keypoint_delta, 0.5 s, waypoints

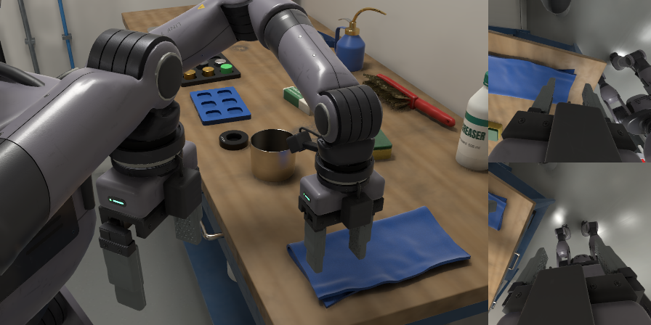R -91 377 412, 0 100 0, -45 0 -90, 94. L 115 489 546, 1 100 1, -93 1 -37, 55. Camera 1464, -1 53 85, 100 2 0

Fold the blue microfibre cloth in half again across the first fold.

R500500500 L482555551498499502499500497
